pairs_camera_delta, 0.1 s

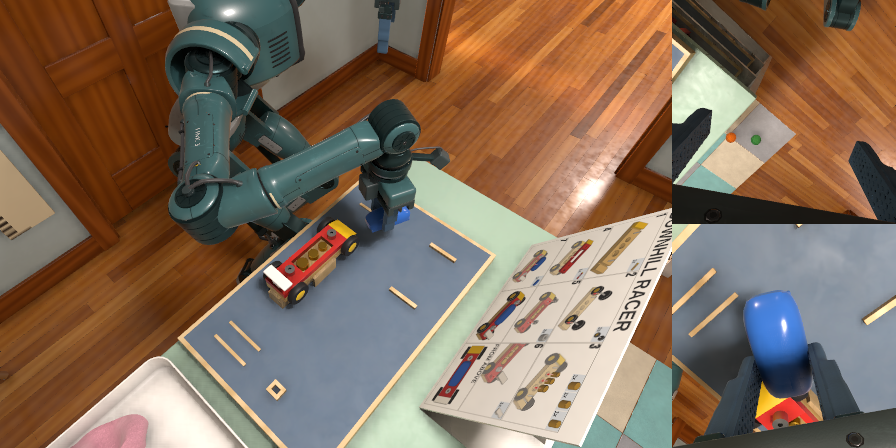R 85 -16 788, 1 59 80, 38 74 -55, 38. L 105 -402 894, 0 59 81, 20 -79 58, 110. Base. Camera 758, 0 -59 -81

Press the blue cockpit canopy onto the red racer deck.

R: position x=-45 y=+15 z=-11 rotation rx=+0.2 ry=-5.2 rz=-6.7 grip=-6 | L: position x=+0 y=+0 z=+0
